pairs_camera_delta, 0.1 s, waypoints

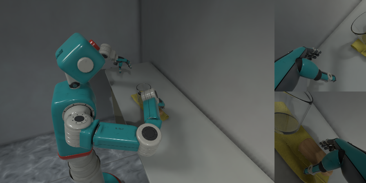R 92 86 793, -12 70 70, 79 -36 49, 62, tips 10 -5 82, 14 67 83, 3 67 83, -8 67 80, -18 67 68. L -69 -130 903, 17 76 62, -84 45 -32, 59, tips 10 4 82, 14 -65 83, 3 -65 83, -9 -66 80, -18 -65 70. Camera 546, -3 -83 -56

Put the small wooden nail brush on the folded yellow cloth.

R: position x=+1 y=-13 z=-10 rotation rx=-0.1 ry=+0.3 rz=+0.4 grip=+1 thumb thumb_x=+0 thumb_y=+0 thumb_z=+0 index index_x=+0 index_y=+1 index_z=-1 middle middle_x=+0 middle_y=+1 middle_z=-1 ring ring_x=+0 ring_y=-1 ring_z=-1 little little_x=-1 little_y=+0 little_z=+0 | L: position x=+0 y=+0 z=-1 grip=-1 thumb thumb_x=+0 thumb_y=+0 thumb_z=+0 middle middle_x=+0 middle_y=+0 middle_z=+0 ring ring_x=+0 ring_y=+0 ring_z=+0 little little_x=+0 little_y=-1 little_z=+0
